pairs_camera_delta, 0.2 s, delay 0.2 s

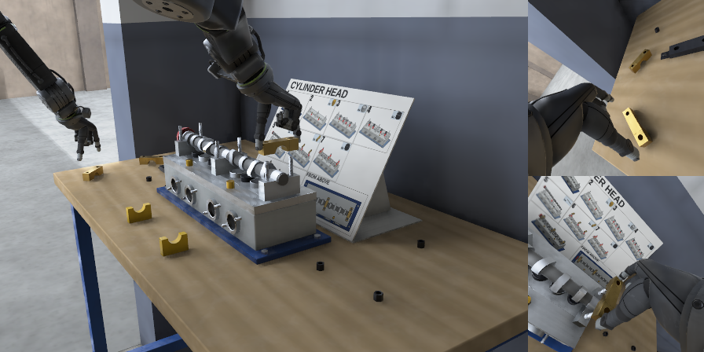R 28 -65 988, 3 95 30, 85 -18 49, 49, tips 12 -3 105, 12 79 105, 6 38 53, -9 35 47, -19 35 43. L -487 -65 1503, 3 96 29, -23 29 -93, 61, tips 13 11 103, 13 -89 104, 6 -36 62, -8 -34 55, -18 -33 50. Base. Camera 442, -3 -95 -30

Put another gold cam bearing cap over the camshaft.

R: position x=+1 y=+9 z=+3 rotation rx=+0.0 ry=+0.1 rz=-0.2 grip=-15 thumb thumb_x=+2 thumb_y=+30 thumb_z=+0 index index_x=+3 index_y=-32 index_z=-2 middle middle_x=+0 middle_y=+0 middle_z=+0 ring ring_x=+0 ring_y=+0 ring_z=+0 little little_x=+0 little_y=+0 little_z=+0 | L: position x=+3 y=+23 z=+10 rotation rx=+0.4 ry=+0.0 rz=+0.1 grip=-1 thumb thumb_x=+0 thumb_y=+0 thumb_z=+1 index index_x=+0 index_y=+0 index_z=+0 middle middle_x=+0 middle_y=+0 middle_z=-1 little little_x=+0 little_y=+0 little_z=+0 | base forward=+0 left=+0 turn_left=+0.0
